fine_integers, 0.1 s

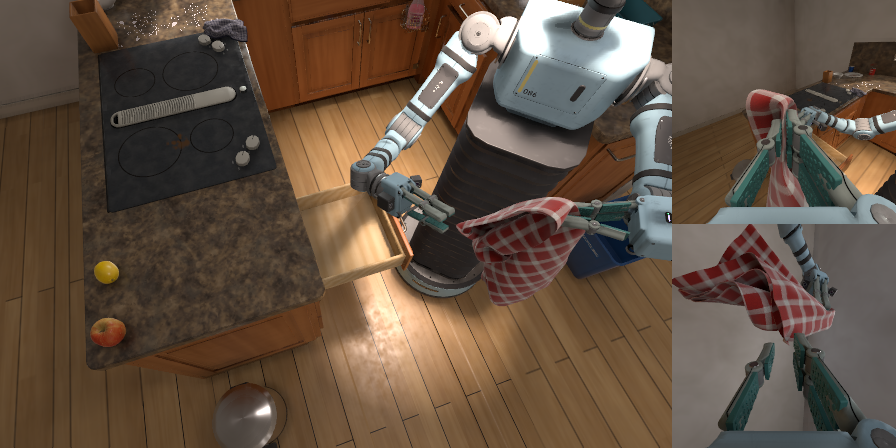R 525 -124 1301, 33 88 35, -34 -24 91, 24. L 519 47 1451, 16 -95 -26, -99 -15 -7, 3. Camera 923 -159 1970, -39 -20 -90, -45 89 0
52497,-12359,130147,983,15553,21507,2386,51924,4662,145118,15021,-13621,12274,334

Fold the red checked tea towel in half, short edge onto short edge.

52438,-12190,130424,459,16646,21045,2387,51918,4685,145131,15008,-13628,12277,0
